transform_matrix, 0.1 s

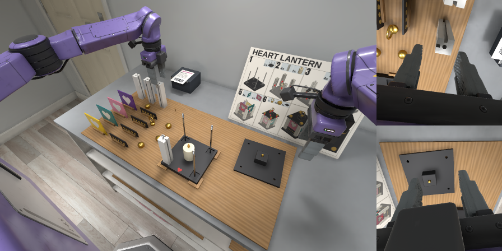R 567 -346 191, 0 0 -100, -98 -19 0, 55. L 650 223 172, -1 -1 -100, 100 2 -1, 48. Base. Camera 173 -265 580, 55 41 -73, 55 -83 -5
right matrix: 0.190 -0.982 -0.002 0.567 -0.982 -0.190 0.000 -0.346 -0.001 0.002 -1.000 0.191; gripper: 0.055
left matrix: -0.016 1.000 -0.009 0.650 1.000 0.016 -0.005 0.223 -0.005 -0.009 -1.000 0.172; gripper: 0.048
base: 0.000 0.000 0.000

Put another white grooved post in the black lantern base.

right matrix: 0.191 -0.982 -0.003 0.566 -0.982 -0.191 0.001 -0.346 -0.002 0.002 -1.000 0.191
left matrix: -0.016 1.000 0.000 0.658 1.000 0.016 0.001 0.230 0.001 0.000 -1.000 0.171
